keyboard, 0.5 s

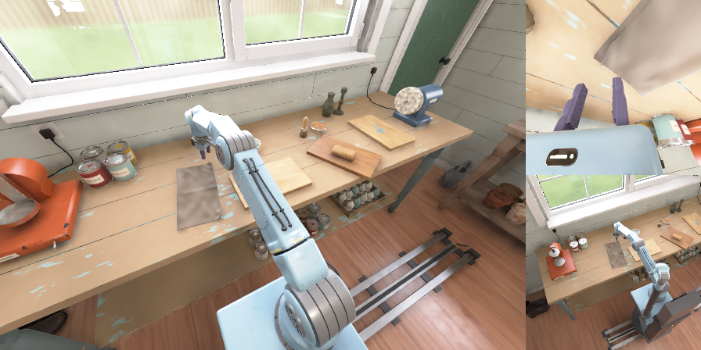R -272 577 711, -10 99 2, -25 -1 -97, 39. Base. Camera 1526, 0 70 71, 100 0 0

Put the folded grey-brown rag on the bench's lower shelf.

> r1 s3 e1
